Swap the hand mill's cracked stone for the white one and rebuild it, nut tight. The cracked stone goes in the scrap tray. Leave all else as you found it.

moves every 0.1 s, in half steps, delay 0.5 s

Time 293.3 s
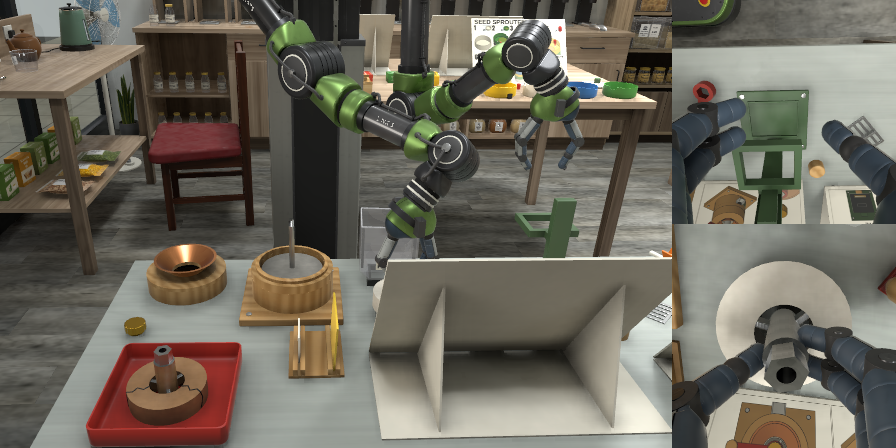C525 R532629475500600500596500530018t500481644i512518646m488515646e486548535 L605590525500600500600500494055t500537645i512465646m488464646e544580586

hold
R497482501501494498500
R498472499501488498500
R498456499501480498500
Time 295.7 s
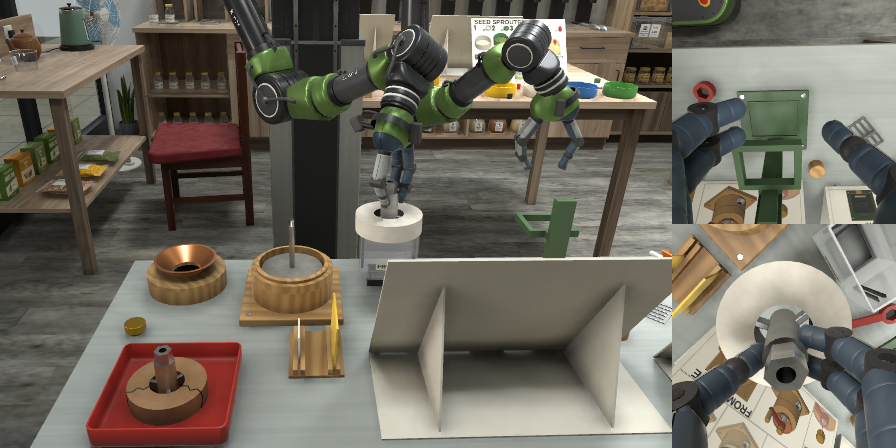C525 R522589476501600500552499586018t500481644i512518646m488515646e472564545 L605590525500600500600500494055t500537645i512465646m488464646e544580586

R434490521500482500500
R434492521500484500500
R435492522500484500500
R434492521500486500500
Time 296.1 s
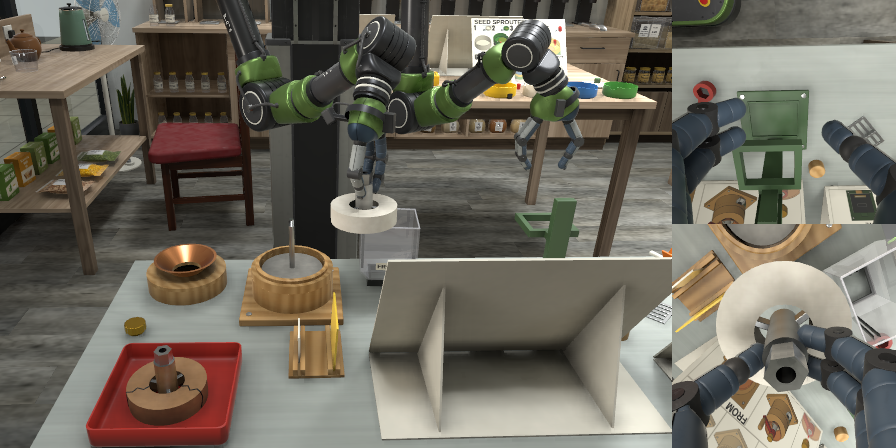C525 R511587479501600500541500591018t500481644i512518646m488515646e464569550 L605590525500600500600500494055t500537645i512465646m488464646e544580586

R434494521500486500500
R433496522500486500500
R434496521500486500500
R439496519500488500500
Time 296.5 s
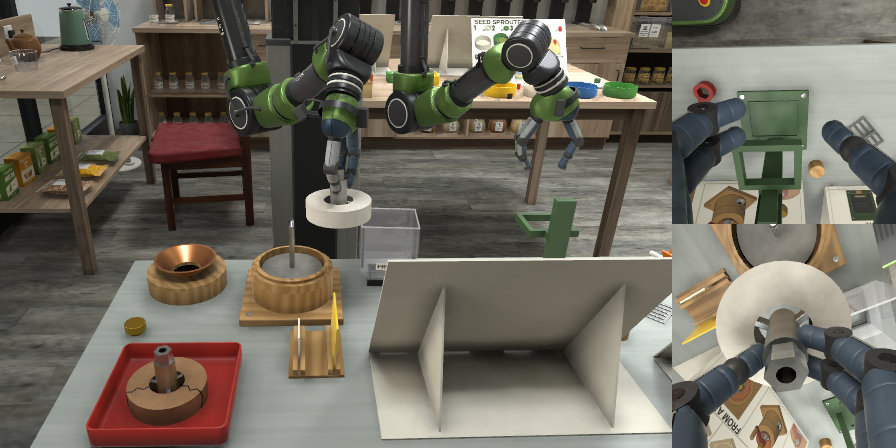C525 R500586482501600500531500595018t500481644i512518646m488515646e456573555 L605590525500600500600500494055t500537645i512465646m488464646e544580586

R446496516499492502500
R458496515499494502500
R470496510
R484494507500498500500
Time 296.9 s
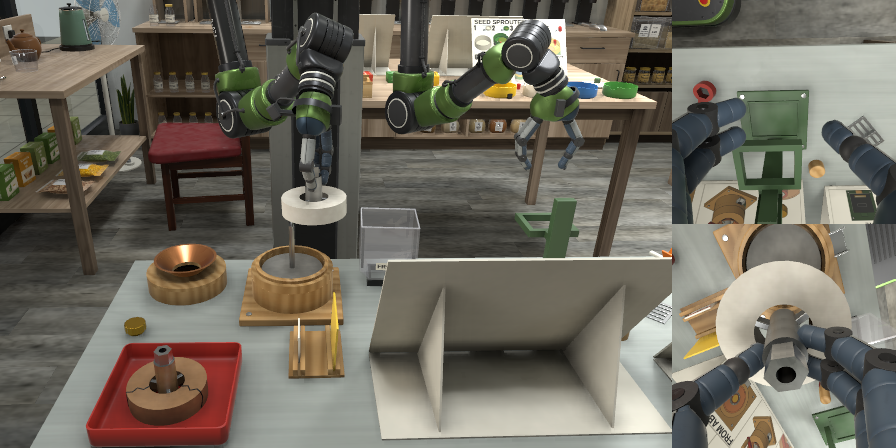C525 R489586485501600500523499597018t500481644i512518646m488515646e449576560 L605590525500600500600500494055t500537645i512465646m488464646e544580586

hold
hold
hold
R501498503
